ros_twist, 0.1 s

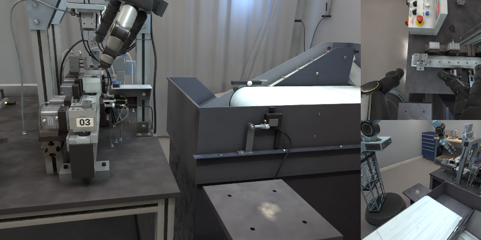R 826 124 416, 32 31 -90, 70 -72 1, 84, tips 0 -55 176, 30 125 157, 0 53 178, -30 125 157. Camera 370 577 484, 49 -81 -32, -85 -53 4

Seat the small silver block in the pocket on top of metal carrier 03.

twist: {linear: {x: 0.000, y: -0.001, z: 0.000}, angular: {x: 0.00, y: 0.00, z: 0.00}}
gripper: {position: 0.085}
thumb: {thumb_x: 0.000, thumb_y: 0.000, thumb_z: 0.000}
index: {index_x: 0.000, index_y: 0.000, index_z: 0.000}
middle: {middle_x: 0.000, middle_y: 0.000, middle_z: 0.000}
ring: {ring_x: 0.000, ring_y: 0.000, ring_z: 0.000}
